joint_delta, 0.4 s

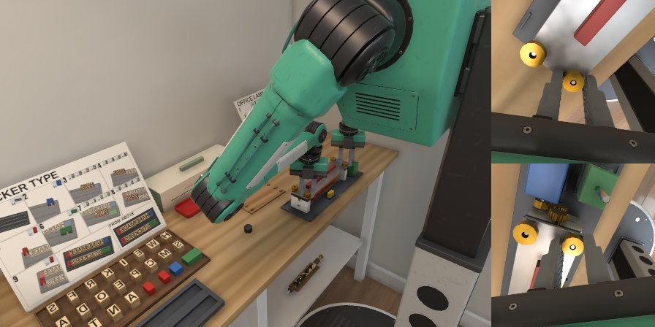R joints -21 32 -15 126 23 -95 90, 293 -284 89, 0 0 -100, -87 -49 0, 22. L joints 33 15 -88 110 34 -95 31, 292 -33 90, 0 0 -100, -87 -50 0, 22. Torso joints 851. Base. Camera -171 723 694, 61 -63 -49, -74 -67 -5

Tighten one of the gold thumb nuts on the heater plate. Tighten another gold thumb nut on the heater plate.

R468322620499390443833497 L625492373502583583081497 B500500500
